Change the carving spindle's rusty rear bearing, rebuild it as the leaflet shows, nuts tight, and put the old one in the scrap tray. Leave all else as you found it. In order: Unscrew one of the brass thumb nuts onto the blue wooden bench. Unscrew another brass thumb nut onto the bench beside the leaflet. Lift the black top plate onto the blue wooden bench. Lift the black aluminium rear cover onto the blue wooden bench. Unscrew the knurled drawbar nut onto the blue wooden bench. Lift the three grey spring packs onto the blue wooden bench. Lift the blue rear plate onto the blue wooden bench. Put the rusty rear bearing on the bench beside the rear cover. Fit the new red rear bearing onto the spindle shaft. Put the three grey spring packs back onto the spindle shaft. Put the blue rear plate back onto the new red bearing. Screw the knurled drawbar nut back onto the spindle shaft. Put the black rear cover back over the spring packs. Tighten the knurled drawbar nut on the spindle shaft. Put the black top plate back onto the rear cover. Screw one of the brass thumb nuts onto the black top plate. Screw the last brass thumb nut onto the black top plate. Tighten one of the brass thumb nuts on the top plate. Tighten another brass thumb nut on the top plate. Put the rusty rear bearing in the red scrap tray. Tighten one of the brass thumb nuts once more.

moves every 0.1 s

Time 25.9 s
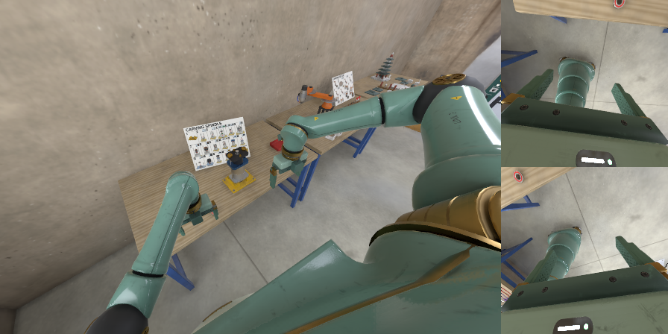C545 R535622355500600500587500549110e593534328 L456641320500600500587500549110e443601250 E471545

hold
R498494499500505500500 L498494499500503500500
R495485499500512500500 L495484497500509500500e496499501
R491475499500521500500 L490469495500518500500e484496504
R487467499500528500500 L485455494500526500500e464487509
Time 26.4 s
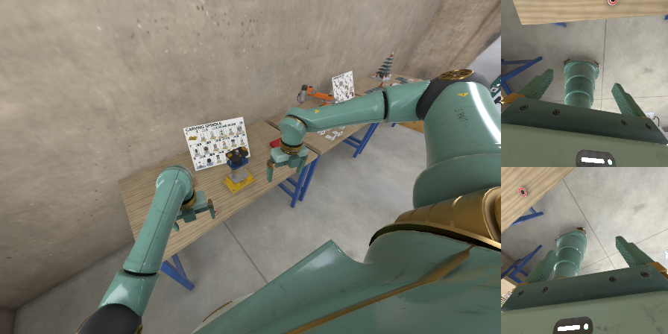C545 R532614354500600500596500528110e593532328 L454631319500600501595500531110e440601250 E471545

R485462498500532500500 L482447493500531500500e438471516
R484461498500534500500 L481444492500533500500e424453519
R484462498500533500500 L480444490498534500500e429442517
R485461499499533500500 L481442490498534500500e440435513
R486461499499534500500 L482441490498534499500e451434508
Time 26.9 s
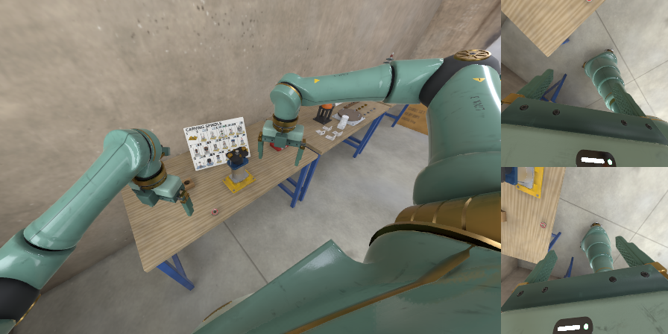C545 R524593354500600500594500465110e591525329 L444602314499600502595501470110e407577258 E471545

R486462498500533500500 L482443490498533499500e461435503
R486462498500533500500 L481442490499533499500e468434499
R486461498500533499500 L481442490499533500500e474436494
R485461498500533499500 L481442490499534500500e480436491
R485462498500533500500e492490501 L482443491499534499500e485438488
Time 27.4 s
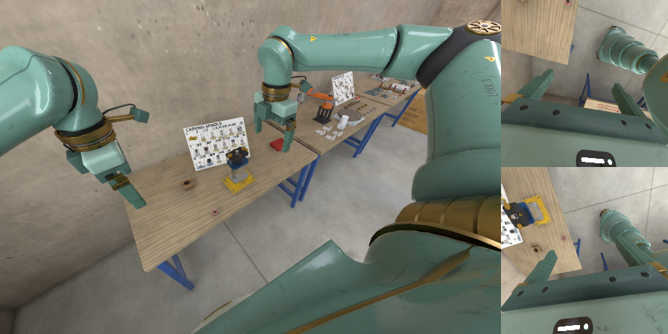C545 R516572353500600500555500417110e585516330 L434571309500600501559501419110e390543257 E471545

R487465499500530500500e488485500 L485448492499529499500e490446487
R489469499500526500500 L488459494500522500500e496458489
R492479499500518500500 L492475496500514500500e498475492
R496491499500508500500 L497489498500506500500e499490496
Le500497499
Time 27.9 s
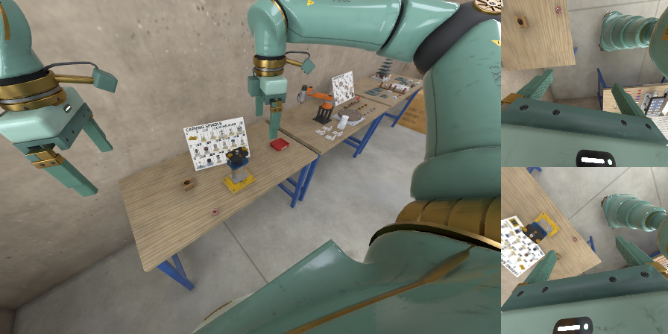C545 R512561353500600500524500403110e580510330 L429556307500600500533500405110e387524252 E471545

hold
R501500500
R501501500 L500501499500500500500
R500504500e501505501 L500504499e500499498
R500508499e500510501 L500508499e500498497
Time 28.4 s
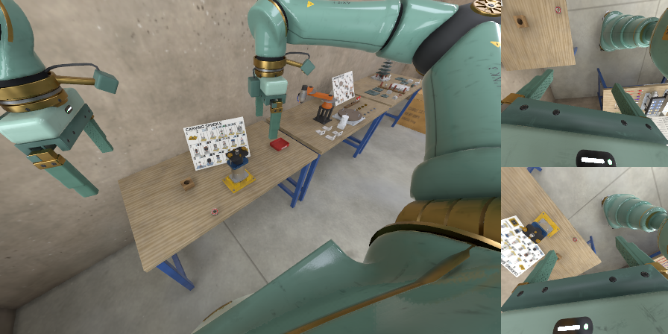C545 R512562353500600500525500403110e580510330 L429557307500600500533500406110e387523252 E471545

R500512499e500515501 L500511500e500502497
R500515500e500519501 L500515500e500508498
R500518500e500522502 L500519500e500512498
R500522500e501524502 L500522499e499515498
R500526499e501525502 L500525499e499517499
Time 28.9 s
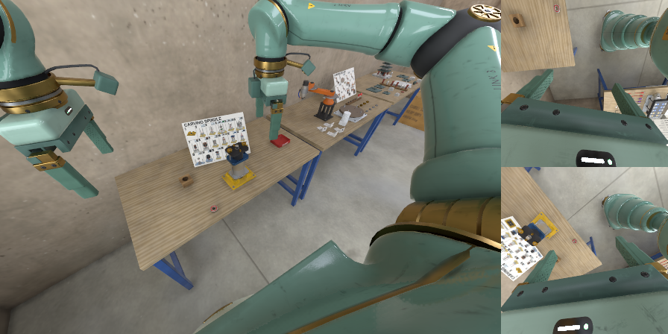C545 R512562353500600500525500403110e580512330 L429557307500600500533500406110e387519250 E471545

R500526499e501526502 L500525500e499519499
R500524500e500526502 L500523500e499519500
R500522500e500525502 L500523500e499519500
R500521500e501524502 L500522499e499519500
R500521500e501523502 L500521499e499518500
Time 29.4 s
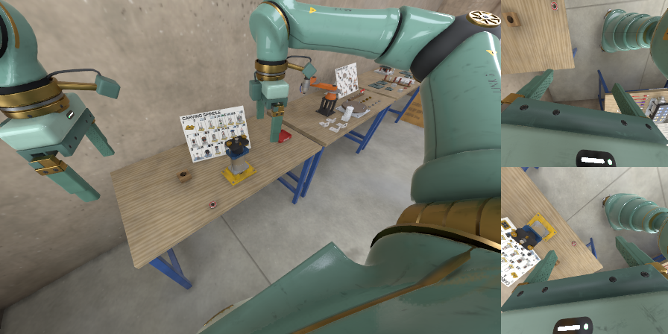C545 R513563352500600500525500403110e581513330 L430558305500600500533500406110e387516248 E471545

R501522499e501523502 L500521499e499518501
R501520499e501522502 L500520500e499518501
R500519500e500521502 L500519500e499517501
R500519500e500521502 L500519500e499517501
R500520499e500522502 L500520499e499518501
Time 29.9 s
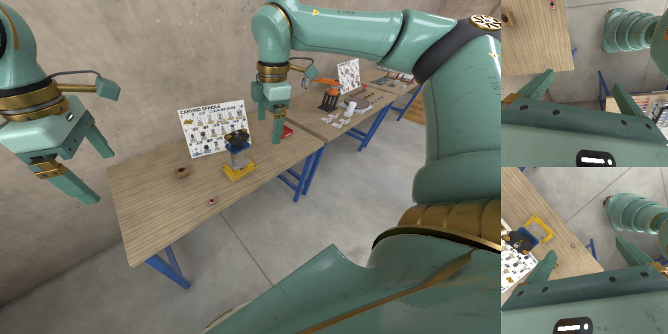C545 R514563350500600500525500403110e582514330 L431558304500600500533500406110e387515247 E471545

R500522499e500524503 L500522499e498520501
R500521500e500524503 L500521500e498519502
R500520500e500522503 L500520500e499517502
R500519500e500520502 L501519500e498517502
R500519499e500521503 L501519499e498518502
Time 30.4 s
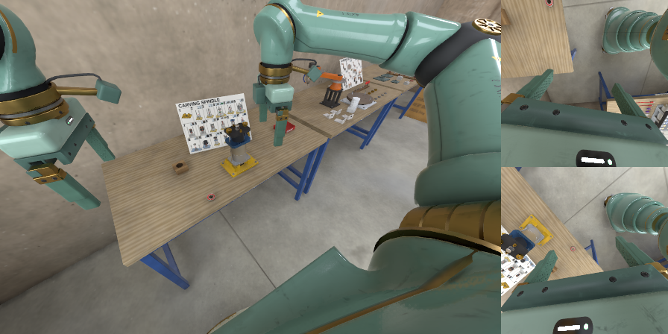C545 R515563348500600500525500403110e584515329 L432558302500600500533500406110e387514246 E471545

R500519499e500521503 L500518499e498517502
R500518500e500520503 L500518500e498516501
R500518500e500521503 L500519500e498517502
R501519500e500522503 L500519500e498517502
R501520500e500523503 L500520499499500500500e498518502
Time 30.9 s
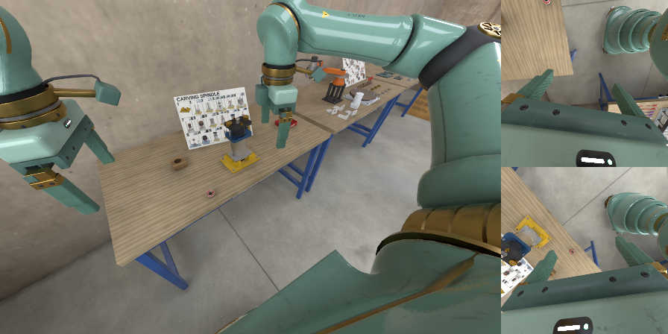C545 R516563346500600500525500403110e585517328 L433558300500600500533500406110e387513244 E471545

R500522499e500525504 L500521499e497520503
R500522499e500524504 L500522500e496520502
R500521499e500523504 L500521500e496519502
R500518499e500522504 L500518499e497517502
R500519499e500523504 L501519499e497517502
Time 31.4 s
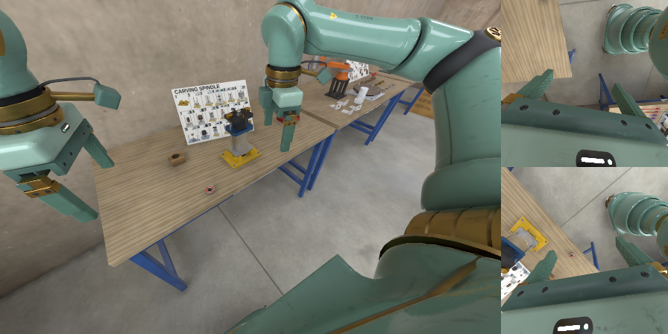C545 R518563342500600500525500403110e587517327 L435558296500600499533500406110e388511242 E471545

R501521500e500525505 L501521499e496518502
R501518500e500522504 L500517500e496516502
R501515499e500519504 L500514500e497513501
R500513499e500518504 L501513498e498512501
R500510499e499517504 L501510499e498510500
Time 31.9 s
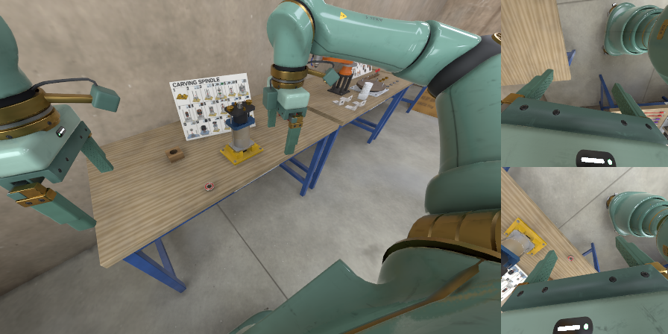C545 R520562339500600500525500403110e590518326 L437556293500600500533500406110e388509240 E471545

R500506499e499512503 L500506499e499506500
L500502499501500500500e499502499
Le500499499
R501500498
hold
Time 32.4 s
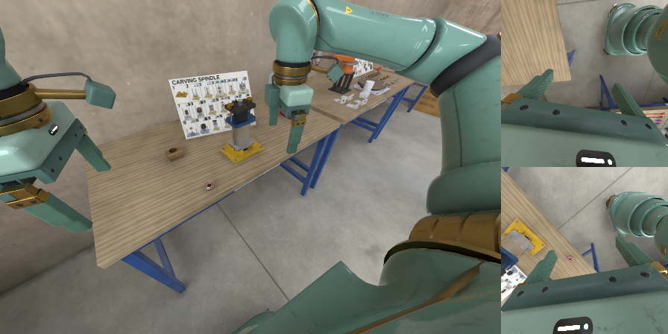C545 R521560338500600500525500403110e590519325 L438555292500600500533500406110e388508239 E471545

hold
hold
B501498500
B503496501
B505493502
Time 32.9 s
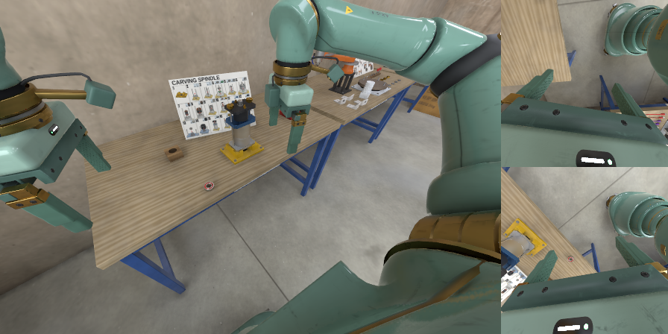C545 R521560338500600500525500403110e590519325 L438555292500600500533500406110e388508239 E471545

B508489502
B510486503
B512483504
B514480504
B516477504
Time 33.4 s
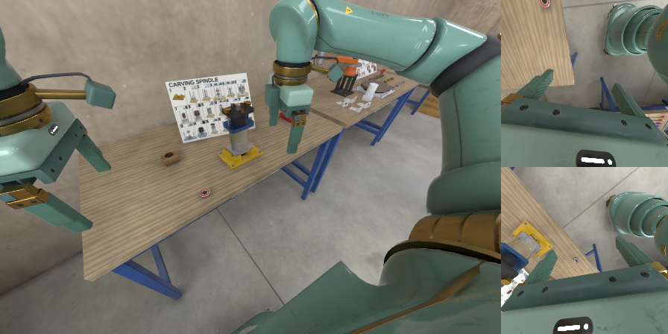C545 R521560338500600500525500403110e590519324 L438555292500600500533500406110e388508238 E471545

B517475505
B519472506
B521470506
B522468507
B523466507
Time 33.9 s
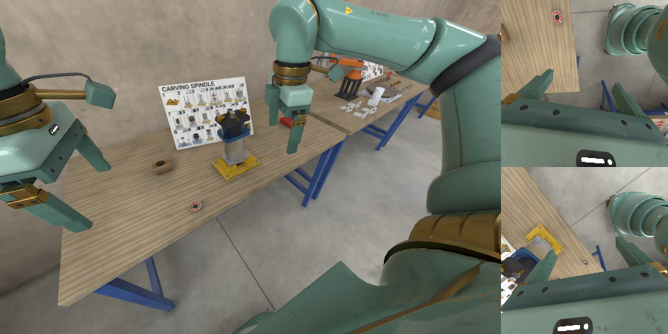C545 R521560338500600500525500403110e589519323 L438555292500600500533500406110e387508237 E471545

B525465507
B526463507
B526462508
B527462508
B528461508
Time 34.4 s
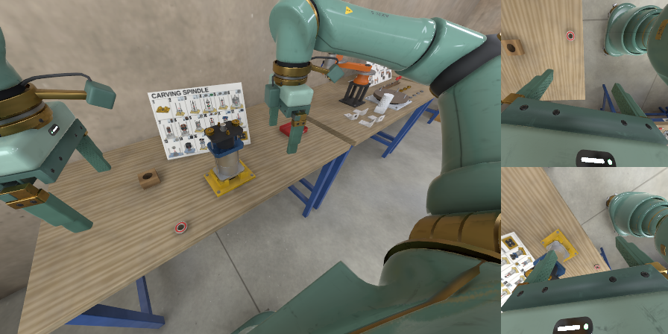C545 R521560338500600500525500403110e589519323 L438555292500600500533500406110e387508237 E471545

B527461508
B527461508
B528461508
B527461508
B526462508
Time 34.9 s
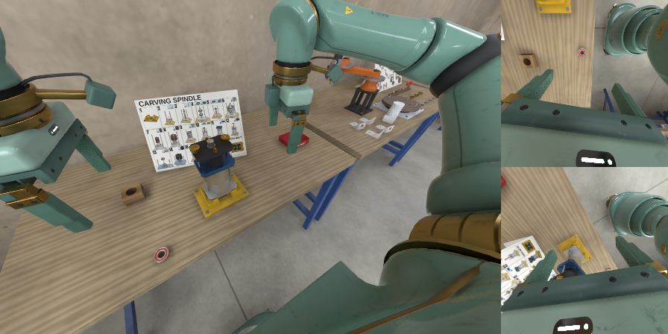C545 R521560338500600500525500403110e589519323 L438555292500600500533500406110e387508237 E471545

B525464507
B525465507
B524466507
B522468507
B521470506
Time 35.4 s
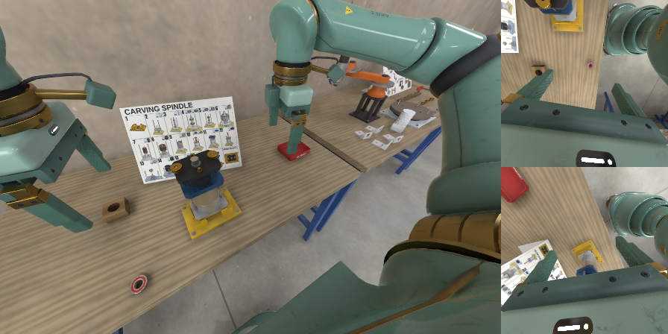C545 R521560338500600500525500403110e589519323 L438555292500600500533500406110e387508237 E471545

B519472506
B517475505
B516477505
B514480504
B512483503
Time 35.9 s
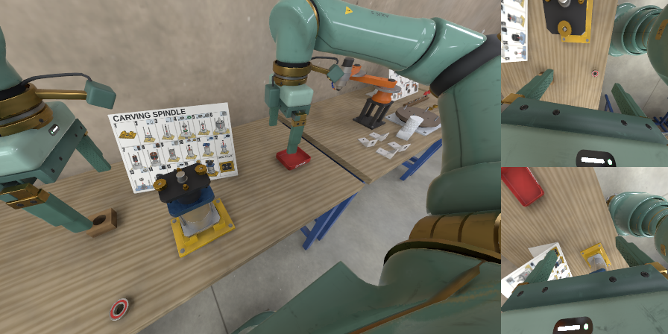C545 R521560338500600500525500403110e589519324 L438555292500600500533500406110e388508238 E471545

B510486503
B507489502
B505493501
B503496501
hold
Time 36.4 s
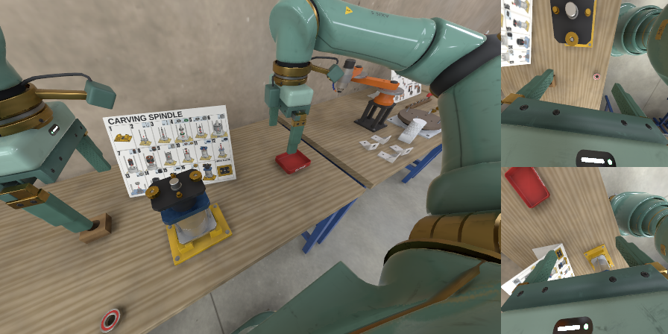C545 R521560338500600500525500403110e590519325 L438555292500600500533500406110e388508239 E471545

hold
hold
E506501
E527503
E558506
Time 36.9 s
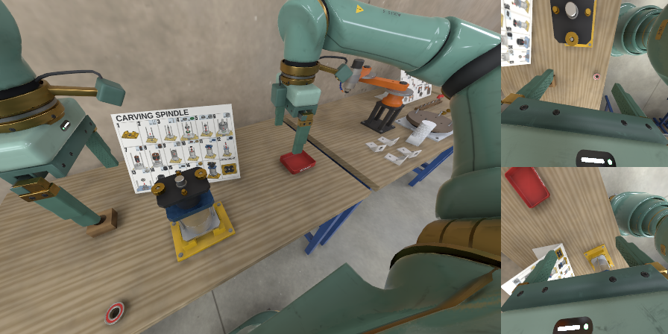C545 R527560337500600500519500402110e595519320 L441555295500600500527500404110e389508245 E474546

E586508
E598509
E589508
E560506
hold
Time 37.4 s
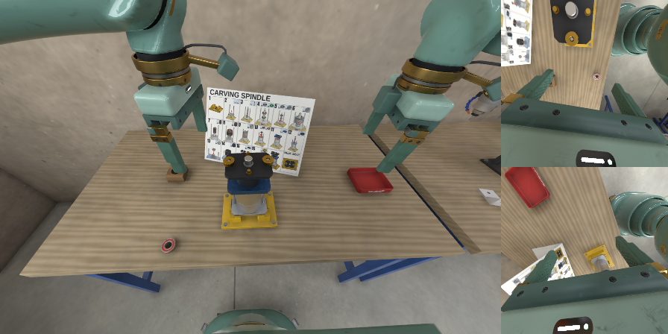C547 R569559316500600500476500403110e624518273 L474554315500600500484500401110e405507291 E499548

hold
hold
hold
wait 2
L507501503500501500460
L515502507500503500460
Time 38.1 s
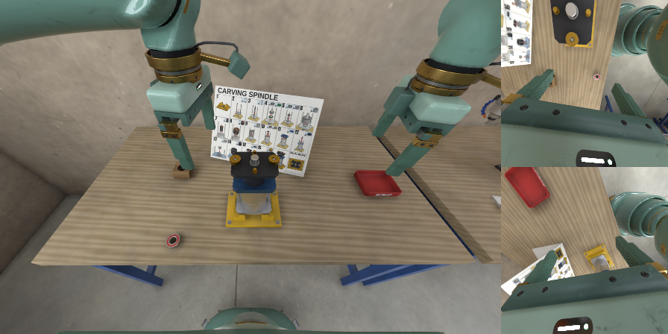C547 R571559315500600500474500403110e625518270 L477555316500600500482500402101e408507294 E500548

L525504512500505500460
L531505514500506500467
L528504513500505500500
L520503509500503500500
L511502505501502500500
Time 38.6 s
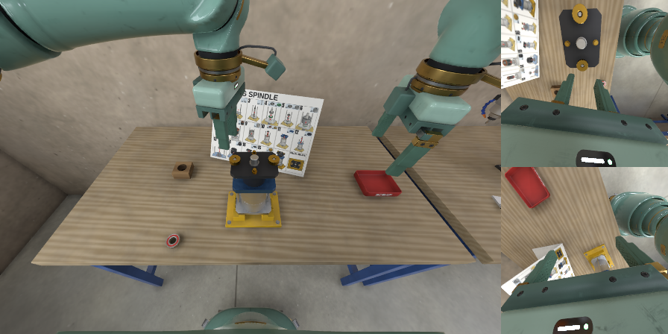C548 R571559315500600500474500403110e625518270 L490557322499600499473499404038e422509300 E500548

L505501502
hold
L500500500500500499500
hold
L500499500
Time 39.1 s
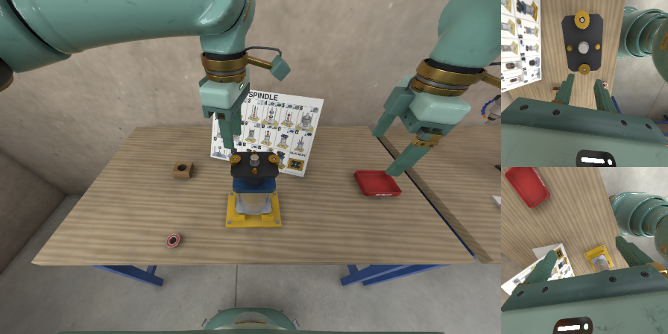C548 R571559315500600500474500403110e625518270 L492557323500600500472500404038e423509301 E500548

hold
hold
L500508499
L500518499
L500526499
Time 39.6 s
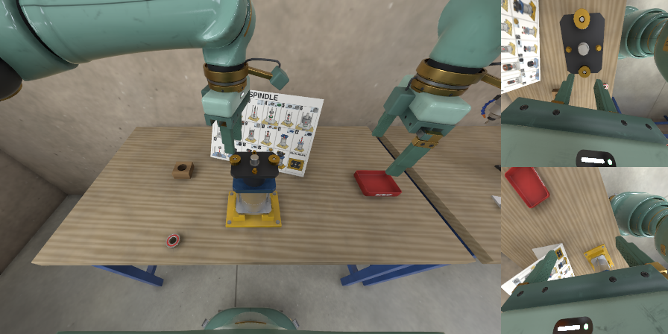C548 R571559315500600500474500403110e625518270 L492562323500600500472500404038e423512302 E500548

L500531499
L500528499
L500521499
L500512500
L500506500
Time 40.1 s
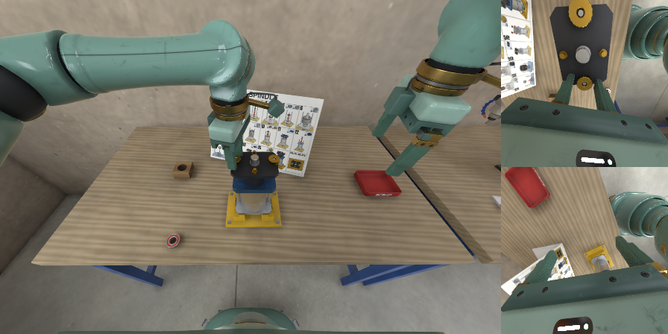C548 R571559315500600500474500403110e625518270 L492574323500600500472500404038e422520304 E500548

L500502499
hold
hold
L500499500500500500462
hold
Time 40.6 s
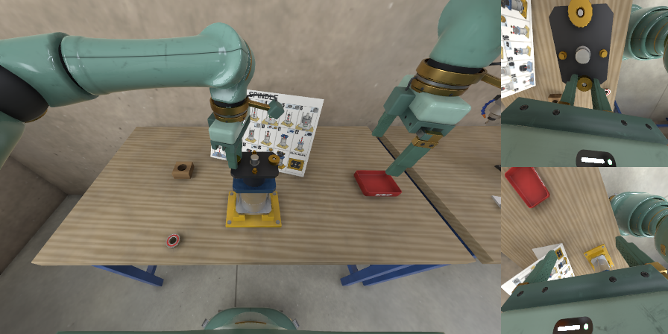C548 R571559315500600500474500403110e625518270 L492574323500600500472500404026e422520304 E500548

hold
hold
L500499500500497500500
L500499499500479500500
L500499499500459500500
L500499499500450500500
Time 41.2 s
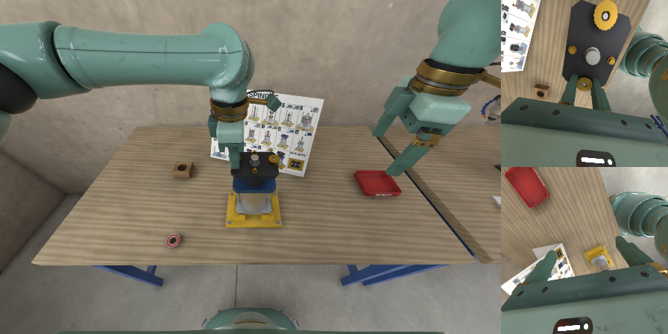C548 R571559315500600500474500403110e625518270 L492574323500600500512500401025e422517303 E500548

L500499499500449501500
L500499499500449501500
L500499499500449500500
L500499499499449500500
L500499498499449500500
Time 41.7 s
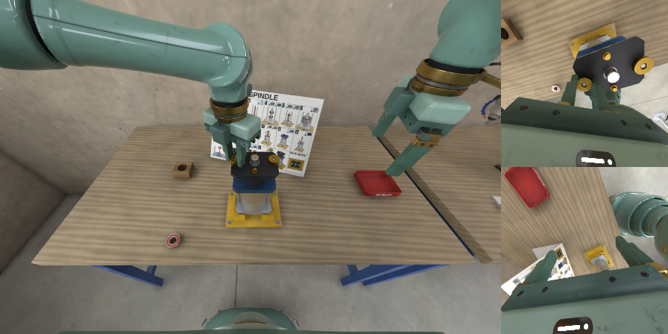C548 R571559315500600500474500403110e625518270 L492574323500600500588500453025e425505299 E500548

L500499498499449500500
L501499498499449500500
L501499498499449500500
L501499498499450500500e508488494
L501499498500449500500e501498499
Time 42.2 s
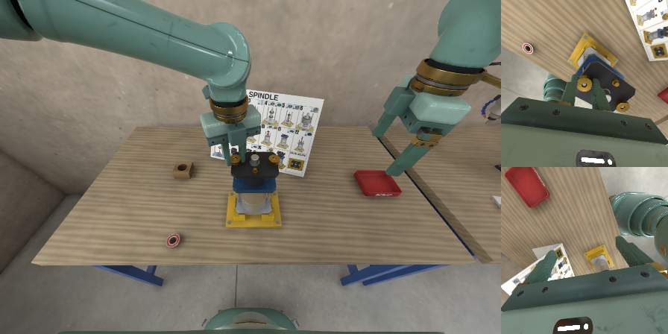C548 R571559315500600500474500403110e625518270 L492574323500600500589500545025e429496295 E500548

L501499498500452500500
L501499498499470500500
hold
hold
hold
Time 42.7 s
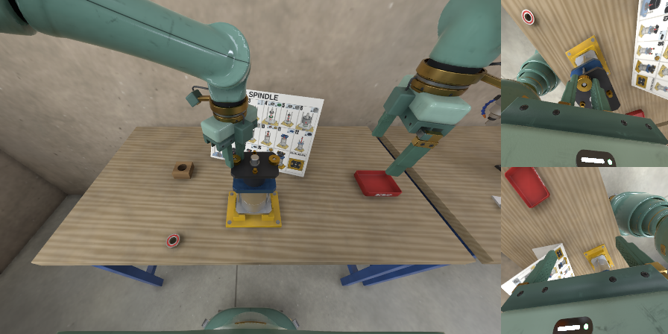C548 R571559315500600500474500403110e625518270 L492574323500600500567500574025e430494294 E500548

L502499498499501500512
L502499498499505500500
L501499499500524500500
L500499500500545500500
L499500500500554500500
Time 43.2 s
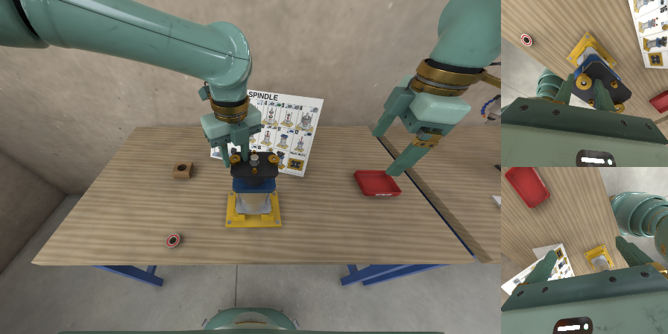C548 R571559315500600500474500403110e625518270 L492574323500600500593500538037e428498296 E500548

L499500500500555500500
L500500499500556500500
L500500499500556500500
L500500500500556500500
L500499500500555500500
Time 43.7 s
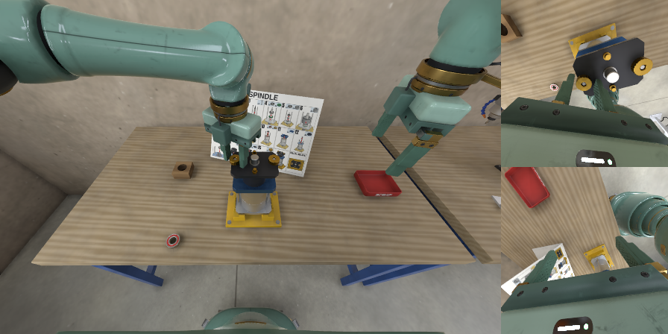C548 R571559315500600500474500403110e625518270 L492574323500600500585500448037e423510301 E500548

L500499499500556500500
L500500499500555500500
L500500499500556500500
L500500500500555500500
L499500500501555500500
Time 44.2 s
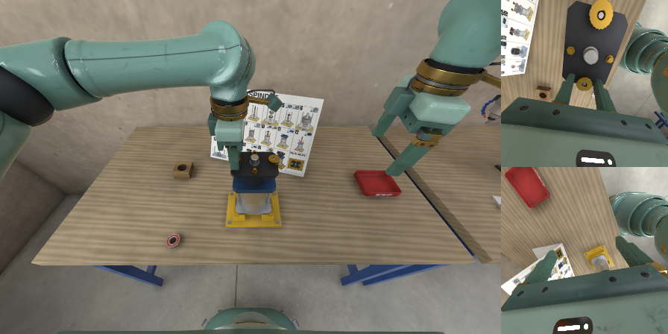C548 R571559315500600500474500403110e625518270 L492574323500600500487500401037e422522304 E500548

L499500499501556500500
L500500499500556500500e502525504
L500500499500556500500
L500500500500556500500
L500500499500555500500
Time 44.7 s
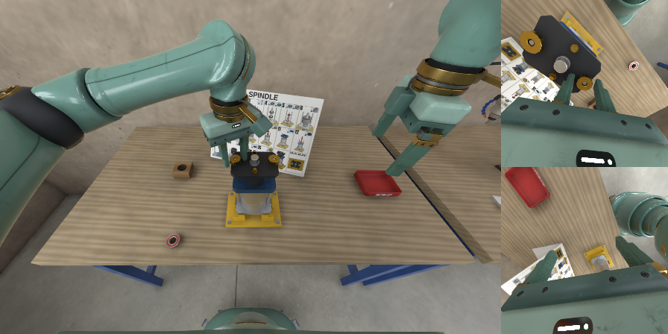C548 R571559315500600500474500403110e625518270 L492574323500600500408500462037e423534306 E500548

L500500499500555500500e505522501
L500500499500555500500e505516501
L500500500500555500500e502506500
L500500500500556500500e500501500
L500499499501556499500e500501500
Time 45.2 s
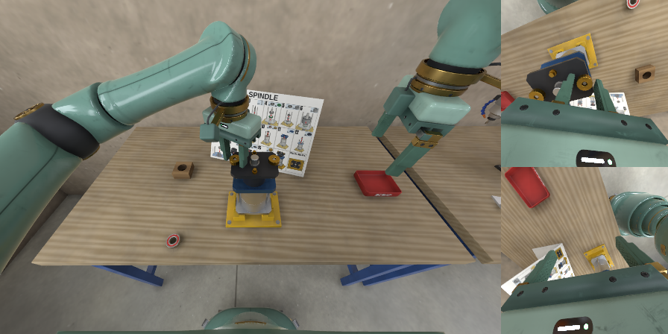C547 R571559315500600500474500403110e625518270 L492574323500600500421500561037e425540306 E500548

L500499499500555499500e500502500
L500499500500556500500e501500500
L500499500500556500500e501499500
L500499499500555500500
L500500499500552500500
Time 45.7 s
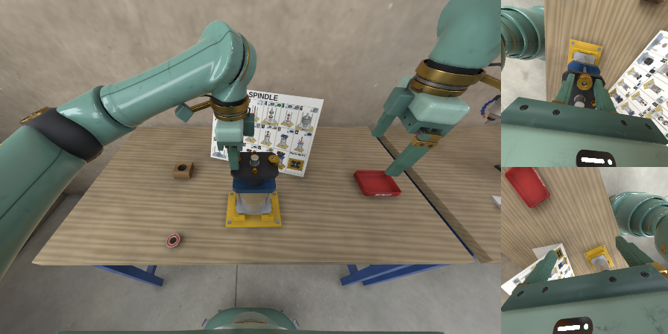C547 R571560315500600500474500403110e625518270 L492574323500600500512500599037e425542307 E500548

L500500499500532500500
L500500500500512500463
hold
L500500499500496500500
L500500499500476500500
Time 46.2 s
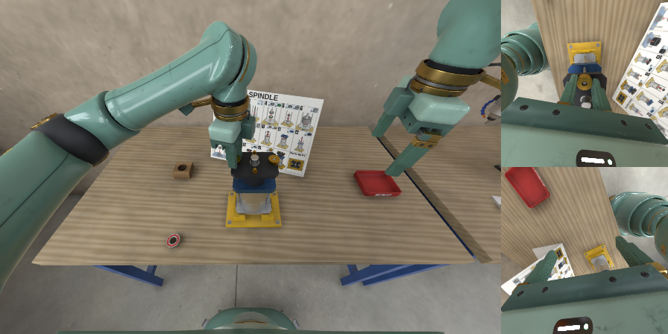C548 R571560315500600500474500403110e625518270 L492574323500600500525500597027e426545307 E500548

L500500499500456500500
L500500499500446500500
L500500499500444500500
L500500499500444500500
L500499499500444501500
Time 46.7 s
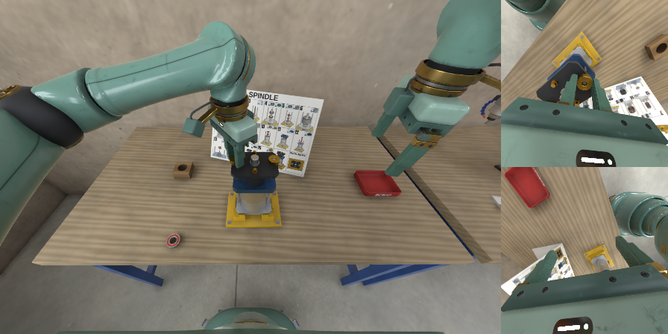C547 R571560315500600500474500403110e625518270 L492574323500600500440500580027e423534306 E500548

L500499499500443501500
L500499499500444500500
L500499499500444500500
L500499499500444500500
L501499499499444500500
